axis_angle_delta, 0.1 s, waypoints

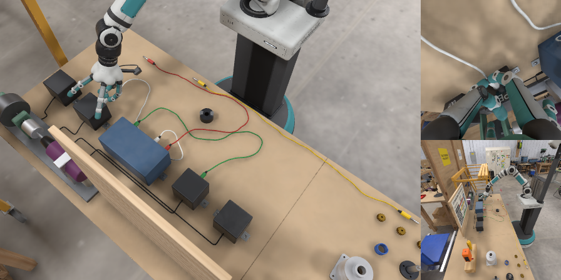R 687 -202 51, 37 -1 -93, 93 -1 37, 158, tips 0 28 100, 9 -8 145, 69 96 129, -69 95 130, -9 -8 146. Base. Camera 1000 504 1008, -38 -29 -88, -63 78 1

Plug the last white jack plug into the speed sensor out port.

position: -0.7 0.0 -0.2; rotation: -0.07 -0.93 0.37 0.4; thumb: 0.0 0.0 0.0; index: -1.0 0.7 -0.6; middle: -0.1 -0.1 0.1; ring: 0.0 -0.1 0.0; little: 0.9 0.8 -0.6
base: 0.0 0.0 0.0
